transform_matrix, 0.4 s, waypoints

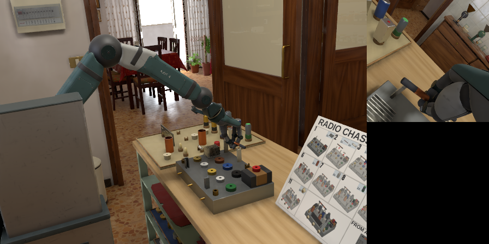R 58 -638 919, -4 0 -100, 2 -100 0, 0, tips 13 48 122, 21 52 125, 4 51 124. Base. Camera -977 -51 1422, 88 -34 -32, -39 -92 -8
matrix: 0.999 0.023 -0.035 0.058 0.023 -1.000 -0.001 -0.638 -0.035 0.000 -0.999 0.919; gripper: 0.000; thumb: 0.013 0.048 0.122; index: 0.021 0.052 0.125; middle: 0.004 0.051 0.124
base: 0.000 0.000 0.000

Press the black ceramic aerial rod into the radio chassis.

matrix: 0.999 0.023 -0.031 0.058 0.023 -1.000 0.001 -0.637 -0.031 -0.002 -1.000 0.915; thumb: 0.019 0.071 0.110; index: 0.020 0.034 0.117; middle: 0.004 0.043 0.120
